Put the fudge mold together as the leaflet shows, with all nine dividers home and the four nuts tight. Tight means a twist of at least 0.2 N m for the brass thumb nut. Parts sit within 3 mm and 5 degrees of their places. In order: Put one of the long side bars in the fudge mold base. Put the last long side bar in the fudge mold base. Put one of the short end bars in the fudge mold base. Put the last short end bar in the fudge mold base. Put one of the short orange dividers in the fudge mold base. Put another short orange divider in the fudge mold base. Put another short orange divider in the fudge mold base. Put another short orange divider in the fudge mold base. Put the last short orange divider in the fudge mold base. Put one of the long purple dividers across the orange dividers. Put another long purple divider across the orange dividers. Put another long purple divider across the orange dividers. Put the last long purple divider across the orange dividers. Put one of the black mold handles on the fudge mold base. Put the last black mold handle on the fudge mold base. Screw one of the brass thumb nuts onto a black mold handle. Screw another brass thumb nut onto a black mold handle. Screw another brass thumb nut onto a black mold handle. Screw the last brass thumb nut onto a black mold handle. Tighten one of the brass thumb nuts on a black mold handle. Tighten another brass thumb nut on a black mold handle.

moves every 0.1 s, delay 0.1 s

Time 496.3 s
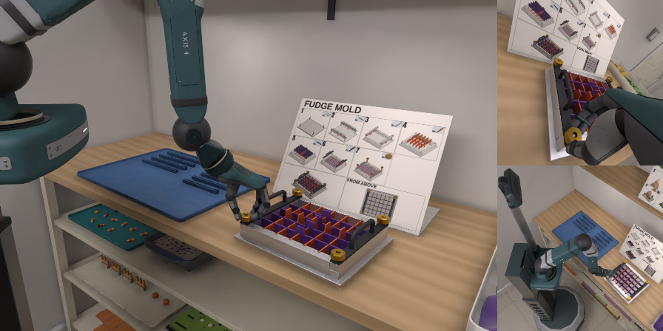C519 R498598451499599512599500510018t512528624i524561625m508561625e459459435

R501500500504506501500
R501500500504505500500
R501500500504505500500
R501500499504506500500t512538483m497480490
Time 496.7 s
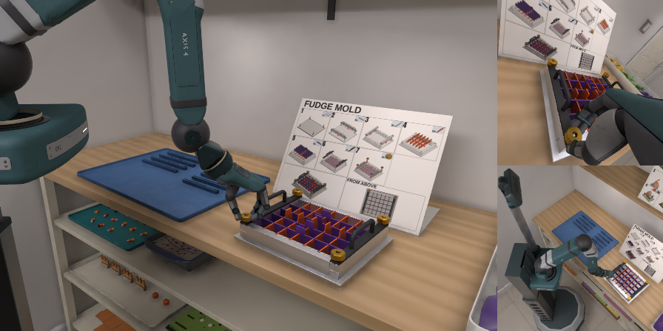C519 R498598451499599517600500503018t512529624i524561625m508561625e459460435

R501500499504506500500
R501500500504505500500
R501500500505506499500t511538482i496480491m502485492
R501500499508509499500i496479491m503487493
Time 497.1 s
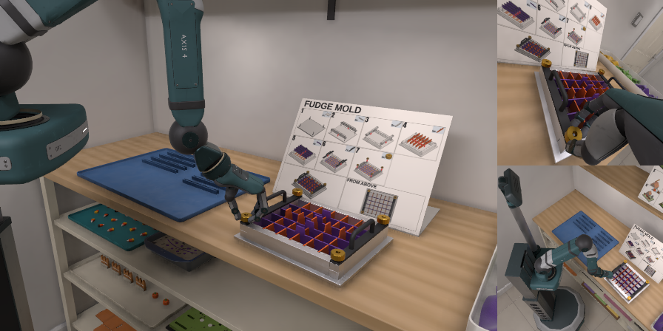C519 R498598451500597523600501495016t513529624i524562625m502557623e460460434

R501500499510512498500
R501499501508509498500
R502499502
hold
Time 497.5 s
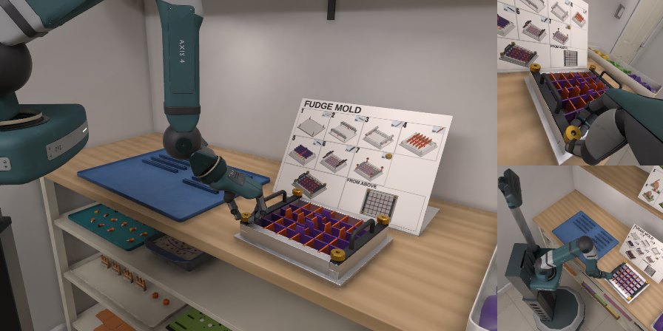C519 R498599450505595532599500483017t514529624i523563625m506559624e461462434

hold
Rt505520493i499488496m500492496
Rt500499500i500499500m500499500
Rt500498500i500502500m500502500
R502499502499498500500t501496500i499505500m500504500
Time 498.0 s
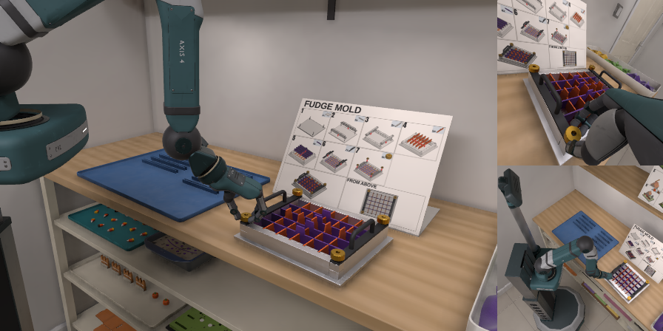C519 R498598450505594532598500483020t513526624i524563626m506559624e461462434

R501500504490488500500
R501500506482476501500i500502500
R500500506478470500500m500501500
R500499505478469497500t501501501i501499500m501502501
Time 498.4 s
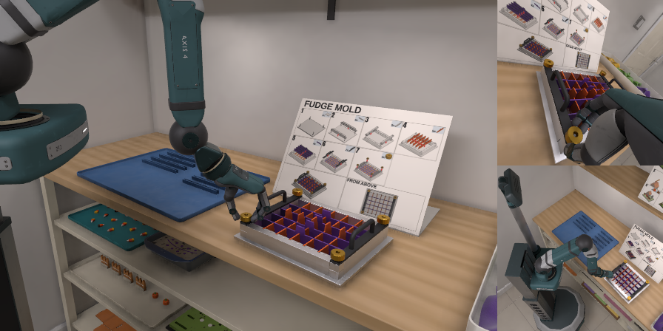C519 R498599452499599512599500511026t514524624i523567626m506563624e459460435

R499499504479468494500t502507499i500496499m501499500
R498499504479468492500t502513498i500494498m500497499
R497500504480469490500t500502501i500501500m500503501
R497501504482471488500t499499500i500501500m500501500
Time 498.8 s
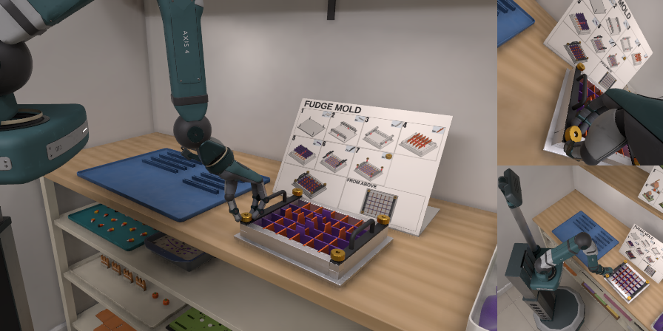C519 R498598452511598483584499554022t517527624i524565625m506563624e458459438

R498500503488481492500t499513496i499494498m500494498
Rt502529489i498485495m499486494
R500500500t504539483i498481494m499482492
Rt504537483
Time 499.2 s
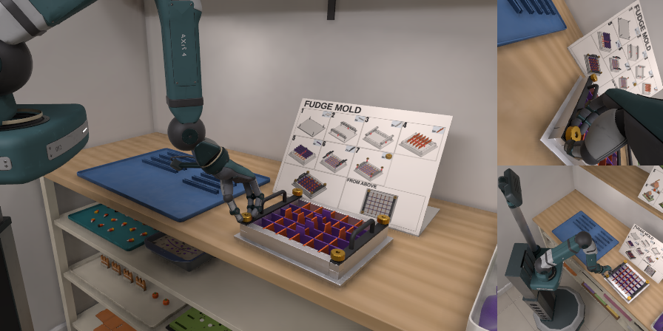C519 R498598452522594476574500567018t516529624i524563625m506562624e458460439

R500500500t504537483i497482494
Ri497482493m499483492
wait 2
R502500499504506503500
R502500499508513506500
R503500498510516507500
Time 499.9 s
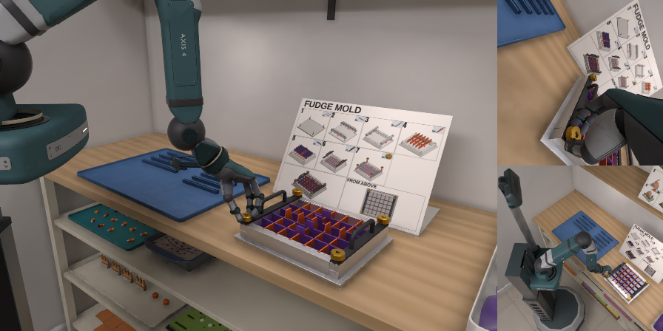C519 R498598452518596478578500563018t515529624i524562625m505562624e458459439

R503500498510516506500
R502500498510516506500
R502500497510516505500
R502499497510516505500
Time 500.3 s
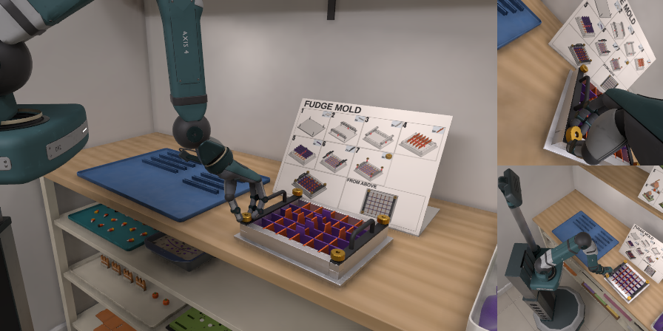C519 R498599452505599490590500543017t511530624i524561624m505562624e458459437

R502499497510516504500t510537482
R502499496511517503500
R502500496511516502500
R501500497508512502500t513536483i496483493
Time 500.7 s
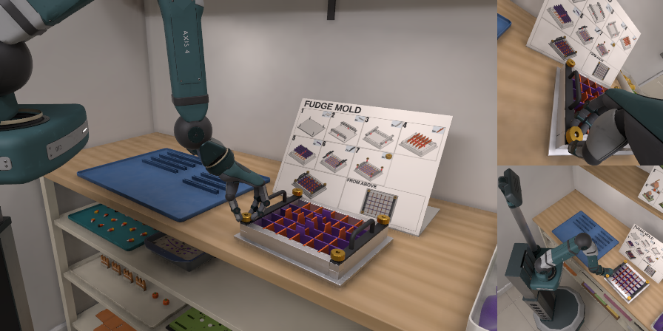C519 R498599452499600504598500522016t510530623i525561624m505562624e458459436

R501500498506508501500
R501500498504507501500
R500500500499499500500
Rt514537482
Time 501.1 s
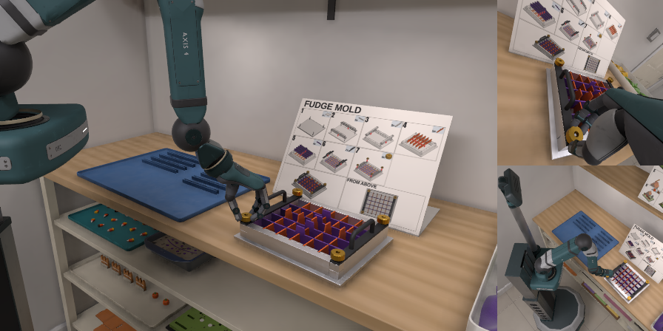C519 R498599452499599511599500512016t510530623i525561625m505562624e459459435

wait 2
Rt514537482i496481492
Rt511528489i497486494m500487494
Rt504510497i499495498m500495498
R500499500t500499500i500501500m500501500
Rt500497500i500503500m500503500
R500500500499499500500i500503500m500503500
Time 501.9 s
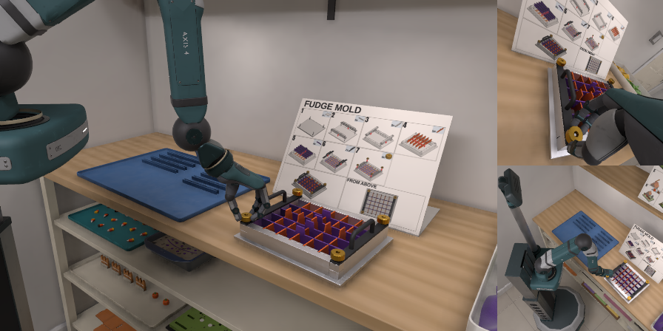C519 R498598452499600509599500515020t510528623i525562625m505563624e458459435

R500501500493490498500
R500501501486480496500t500499500
R499500503483474495500m500499500
R498500504483473493500
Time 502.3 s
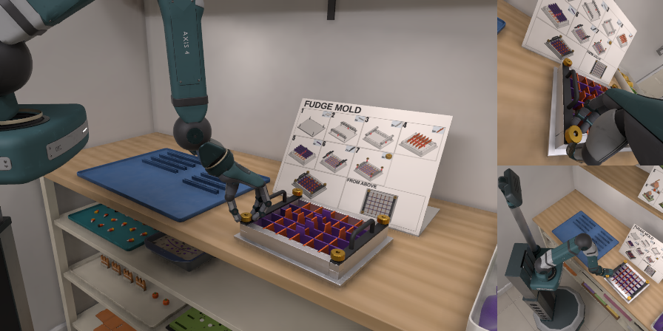C519 R498599451502600496594499534024t511526623i525565625m505565624e458459437

R498500503483473490500t504501501i498501501m501502501
R497501502484476490500t504504501i498496501m501498501
R498501501490485493500t504504501
Rt502500500i500494499m501496500
